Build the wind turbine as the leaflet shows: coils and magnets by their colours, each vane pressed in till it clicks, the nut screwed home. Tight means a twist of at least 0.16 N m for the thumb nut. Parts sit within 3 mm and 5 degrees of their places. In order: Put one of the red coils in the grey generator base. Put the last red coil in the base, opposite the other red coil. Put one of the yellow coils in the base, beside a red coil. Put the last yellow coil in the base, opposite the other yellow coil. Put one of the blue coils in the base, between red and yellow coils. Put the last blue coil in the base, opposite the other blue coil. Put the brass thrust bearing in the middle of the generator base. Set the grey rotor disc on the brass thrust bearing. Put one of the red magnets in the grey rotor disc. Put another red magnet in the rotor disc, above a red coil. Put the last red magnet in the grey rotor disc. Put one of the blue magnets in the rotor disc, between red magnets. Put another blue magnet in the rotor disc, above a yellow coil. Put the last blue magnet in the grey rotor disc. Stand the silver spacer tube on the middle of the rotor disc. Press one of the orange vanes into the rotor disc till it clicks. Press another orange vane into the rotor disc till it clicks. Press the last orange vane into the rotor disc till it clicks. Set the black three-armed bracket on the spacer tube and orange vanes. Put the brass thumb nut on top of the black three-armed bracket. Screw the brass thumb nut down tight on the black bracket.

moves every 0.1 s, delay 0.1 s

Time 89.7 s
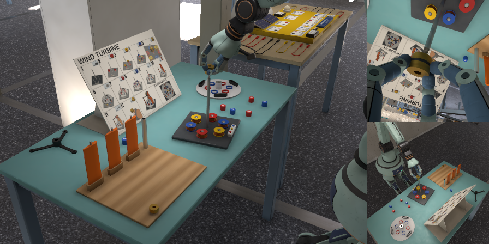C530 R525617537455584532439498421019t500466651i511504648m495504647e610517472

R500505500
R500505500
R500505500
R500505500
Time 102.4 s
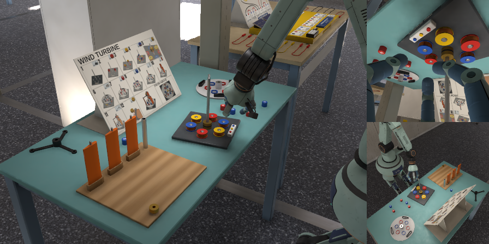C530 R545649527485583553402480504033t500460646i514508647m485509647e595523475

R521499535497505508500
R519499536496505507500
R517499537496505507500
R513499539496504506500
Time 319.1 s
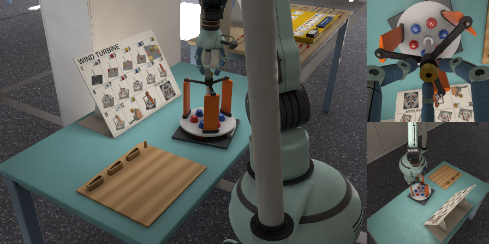C530 R526623541500600500408500462034t500475647i522513646m478513646e543516467

R500500500500446500500
R500500500500446500500
R500500500500449500500
R500500500500458500500
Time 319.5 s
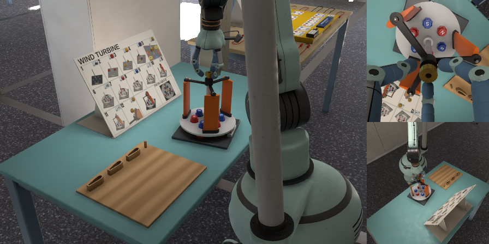C530 R526623541500600500464500407034t500475647i522513646m478513646e543516468

R500500500500469500500
R500500499501483500500
hold
R500500500
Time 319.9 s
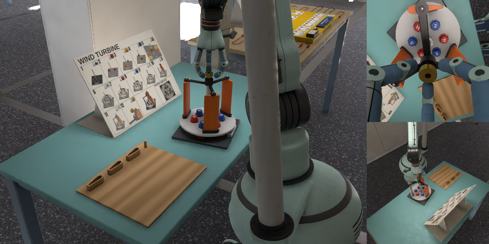C530 R526623540500600500502500400034t500475647i522513646m478513646e543516467

hold
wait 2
Rt500505500i496498500m504498500
hold
Rt500505500i496498500m504498500
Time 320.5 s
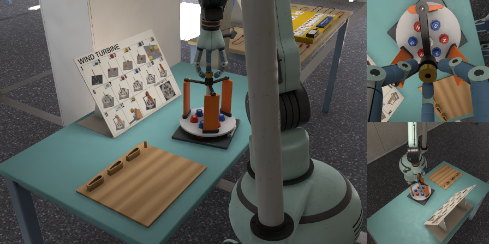C530 R526623540500600500502500400030t500477647i520512646m480512647e544516467

Rt500505500i496498500m504497500
Rt500505500i496498500m504497500
Rt500500499i496498500m500499500
R500500500499506500500t500503499i498498499m503498499
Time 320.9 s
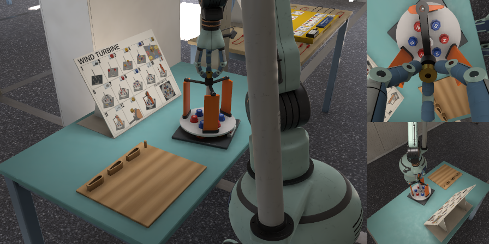C530 R526622541500600500502500400023t500481647i516510647m483510647e544516467

R500500500499517500500t500507497i494496496m508496496
R500500500500532500500t500508497i493496496m509495495
R500500500500545500500m508494495
R500500500500551500500i492497496m508493496
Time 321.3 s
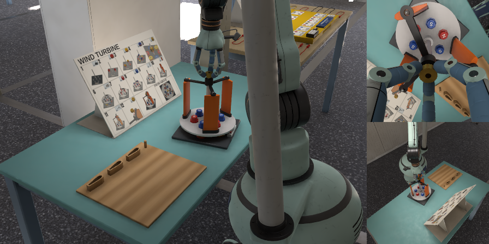C530 R526623541500600500467500406021t500482647i516508646m484511646e543516467

R500500500500554500500t500508497i490497496m508492496
R500499500500555500500t500508496i489496495m509491495
R500499500500554500500t500509496m510491494
R500500500500555500500
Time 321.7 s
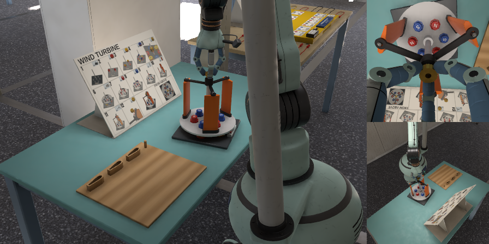C530 R527623540500600500409500459020t500483646i516509646m484511646e544516467

R500500500500554500500
R500499500500554500500i489496495
R500499501500554500500
R500500501500555500500
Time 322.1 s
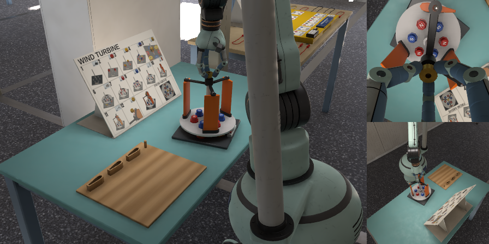C530 R527623540500600500408500539020t500483646i516509646m484511646e544516467

R500500501500554500500
R500499501500554500500m509490495
R500499501500555500500
R500499501500555500500
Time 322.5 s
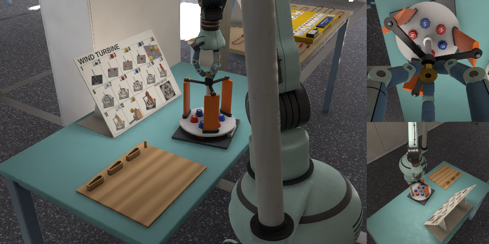C530 R526623540500600500466500594020t500482647i516509646m484510646e543516467

R501499501500554500500
R501499501500555500500
R501499500501555500500
R501499500501554500500
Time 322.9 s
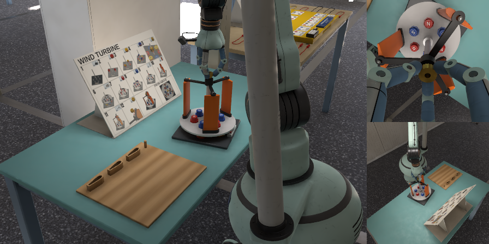C530 R526623540500600500546500589020t500482647i515509646m484509647e543516468

R501499500500554500500
R501499500500554500500
R501499500500554500500
R501499500500555500500
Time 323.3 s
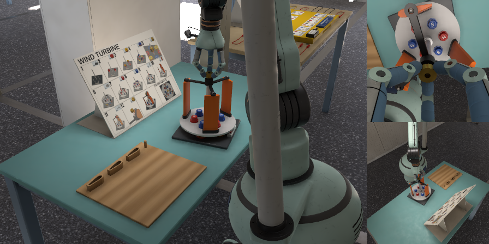C530 R526623540500600500596500527020t500482647i515509646m483509647e543516468

R501499500500555500500
R500499500500554500500
R500499500500554500500
R500499500500548500500
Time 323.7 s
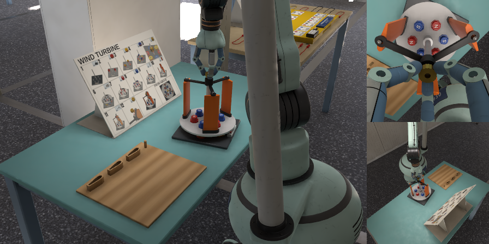C530 R526623541500600500585500447020t500482647i515509646m483509647e543516468

R500499499500538500500
R500499499500524499500
R500499500500510499500t500508497i492498497m509492495
Rt500507497i494499497m507493495
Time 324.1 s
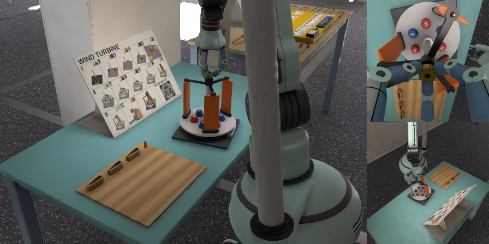C530 R526623541500600500550500414020t500482647i515509646m483509647e543516468

hold
Rm508493496
Ri494498497
hold
R500498499
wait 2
Rt500505498i496498498m506495497
Rt500502499i499499499m502498499
Rt500499500i501501500m499501500
Rt500497500i503502500m497502500
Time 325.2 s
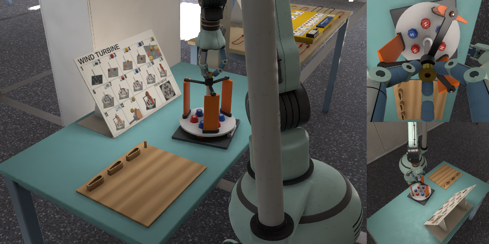C530 R526623540500600500550500413022t500481647i516510646m483509647e543516467

Rt500495500i504503500m496502500
R500500500t500494499i505502500m496502499
Rt500497500m498502500
Rt500499500i502500501m499501500
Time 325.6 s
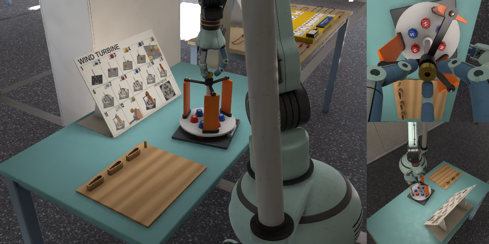C530 R526622540500600500550500413033t500475647i520512646m479512647e543516467

hold
R500501500
R500501500500498500500
R500501500500489500500
R500500500500477500500
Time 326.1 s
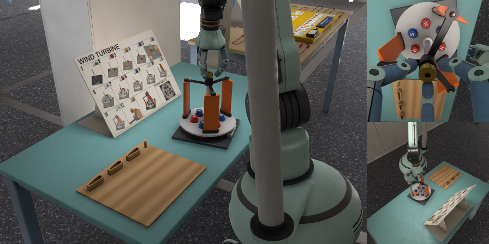C530 R526623540500600500553500415034t500475647i521512647m478512647e543516467

R500500500500462500500
R500500500500451501500
R500500500500447501500
R500500500500445500500
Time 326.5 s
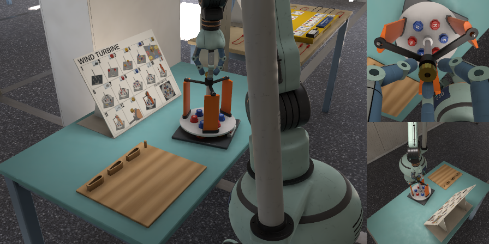C530 R526623540500600500592500461034t500475647i521512647m478512647e543516467

R500500500500445500500
R500500500500446500500
R500500500500447500500
R500500500500445500500
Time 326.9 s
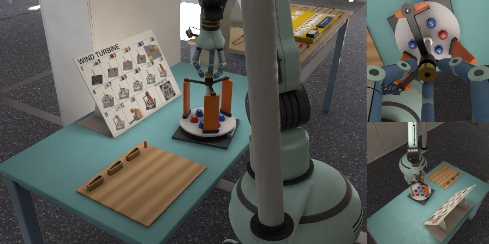C530 R526623540500600500591500541034t500475647i521512647m478512647e543516467

R500500500500445500500
R500500500500446500500
R500500500500446500500
R500500500500446500500
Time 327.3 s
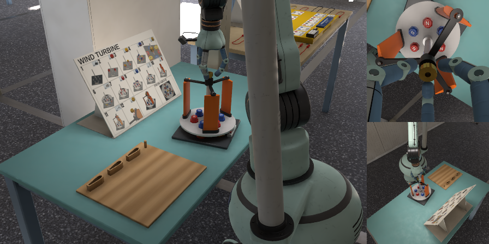C530 R526623540500600500532500595034t500475647i521512647m478512647e543516467

R500500500500445500500
R500499500500445500500
R500499500500446500500
R500500500500446500500
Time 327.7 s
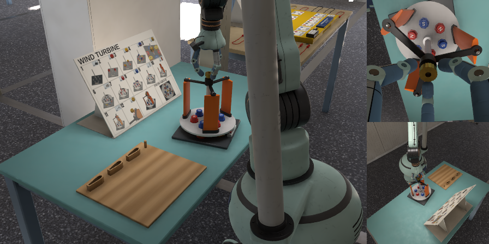C530 R526622540500600500452500588034t500475647i521512647m478512647e544516467

R500500500500446500500
R500500500500446500500
R500500500500445499500
R500500500500445499500
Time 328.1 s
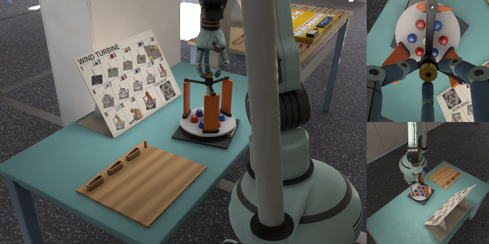C530 R527622540500600500403500524034t500475647i521512647m478512647e544516467

R500500500500446500500
R500500500500446500500
R500500500500445500500
R500500501500445500500
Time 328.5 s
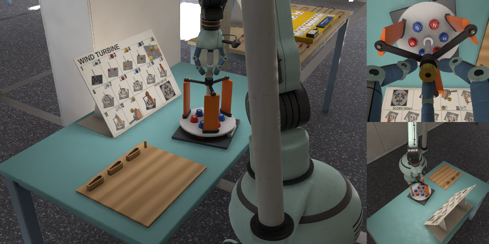C530 R526622540500600500416500445034t500475647i521512647m478512647e544516467

R500500501500446500500
R500500500500448500500
R500500499500457500500
R500500499500468500500
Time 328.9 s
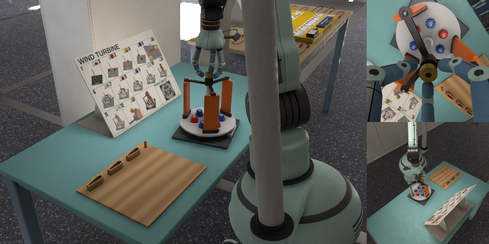C530 R526622541500600500480500402034t500475647i521512647m478512647e543516467

R500500500500483500500
hold
hold
hold
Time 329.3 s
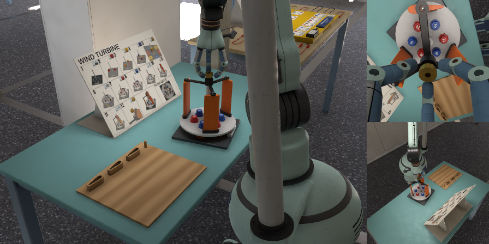C530 R526622541500600500502500400034t500475647i521512647m478512647e543516467

hold
R500501500
hold
R500501500
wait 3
Rt500506500i495497500m505497500
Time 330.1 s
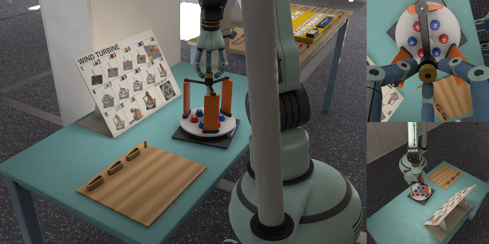C530 R526623540500600500502500400034t500475647i521512647m478512647e543516468

hold
Rt500506500i495497500m505497500
Rt500506500i495497500m505497500
Rt500501500i495497500m501500500
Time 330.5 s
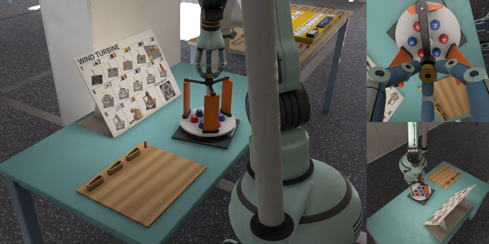C530 R526623541500600500502500400023t500481647i517510647m482510647e543516468

Rt500503498i495497497m505497497
Rt500507496i492495495m509495495
hold
R500500500500506500500
R500499500500517500500
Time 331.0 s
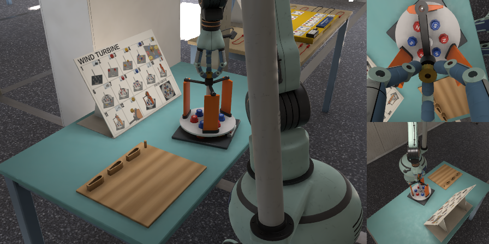C530 R526623540500600500502500400021t500482647i516509647m484510647e543516468

R500499500500531500500
R500499500500544500500i492497496m507494496
R500499500500552500500
R500500500500554500500t500507497i490496495m508492495
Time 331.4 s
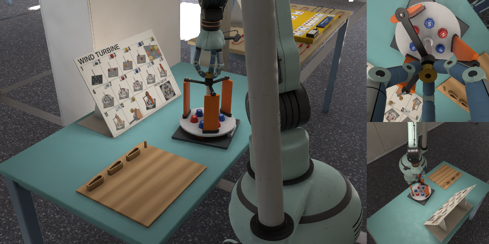C530 R526623540500600500459500409021t500482646i516508647m484511647e543516468

R500499501500555500500t500508497i488496495m509491495
R500499501500555500500t500509496i488496494
R500499500500555500500
R500499500500555500500
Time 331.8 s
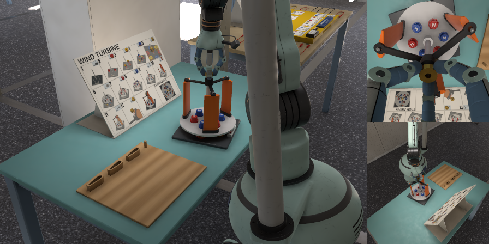C530 R526623540500600500405500468021t500482646i516509647m484510646e543516468

R500499501500555500500m510491494
R500499501500554500500
R500499501500554500500
R500499501500554500500
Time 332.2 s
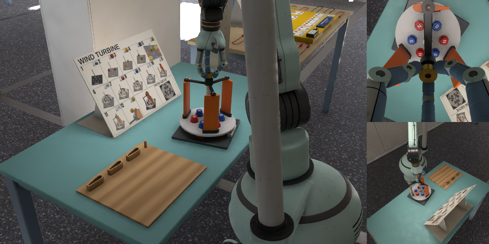C530 R526623540500600500413500548020t500482646i516509646m484510646e543516467

R500499501500555500500m509490494
R501499501500554500500
R501499501500554500500
R501499501500555500500
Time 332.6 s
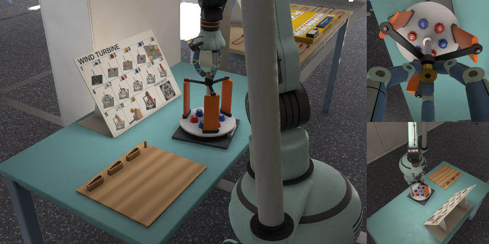C530 R526623540500600500476500597020t500482646i516508646m484509646e543516468

R501499500500555500500
R501499500500554500500
R501499500500554500500
R501499500500554500500
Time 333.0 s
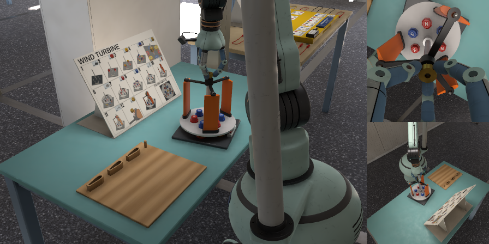C530 R526623540500600500555500584020t500482646i516508646m484509646e543516468

R501499500500554500500
R501499500500555500500
R501499500500554500500
R501499499500555499500i489497495m509491495
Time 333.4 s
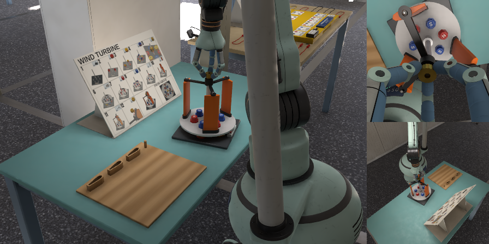C530 R526623541500600500599501516020t500481647i515508646m484509646e543516468

R500499499500555499500
R500499500500555500500
R500499500500548500500
R500499500500537500500
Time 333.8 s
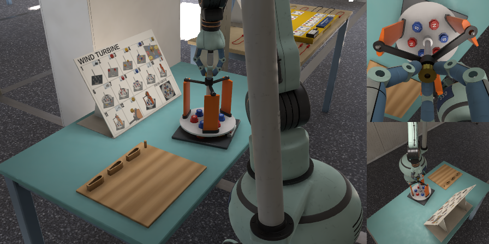C530 R526623541500600500579500438021t500481646i515509646m483509647e543516468

R500499500500524500500
hold
R500499500500502499500i491495496m511492494
hold
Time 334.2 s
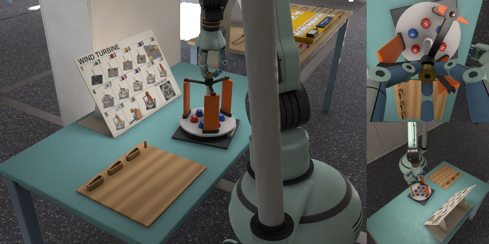C530 R527623541500600500550500413021t500482646i514510646m483508647e543516468

R500499500500500500500
Rt500505498i495497498m506496497
Rt500499500i500500499m500499500
Rt500498500i502501500m498501500
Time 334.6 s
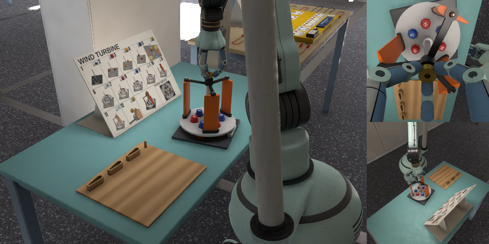C530 R526623541500600500550500413022t500481647i515510646m482509647e543516468

Rt500496500i503502500m496502500
Rt500495500i505503500m496502500
Rm497502500
hold
Rm500501500
